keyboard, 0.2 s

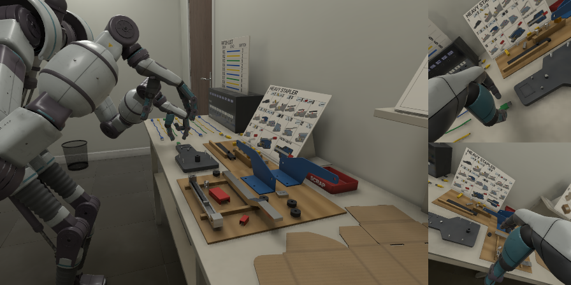R -141 161 811, 0 100 0, 99 0 14, 119, tips 21 -13 152, 30 130 154, 6 130 155. L -166 342 1198, 0 100 0, -94 0 -35, 18, tips 21 -31 153, 23 -84 155, 8 -54 93. Camera 385, 0 30 96, 100 0 0

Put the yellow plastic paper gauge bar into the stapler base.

L> d1 f5
